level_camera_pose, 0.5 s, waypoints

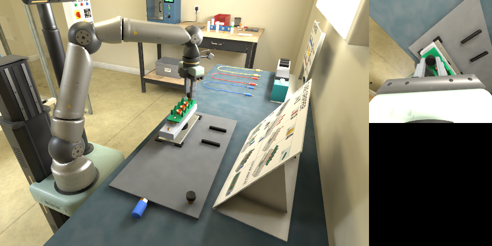R 32 401 863, 0 100 0, 59 0 -81, 26. Camera 529, 1 54 84, 100 -2 0
R508600466500600500559500419026

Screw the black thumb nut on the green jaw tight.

R508601466500600500563500422036
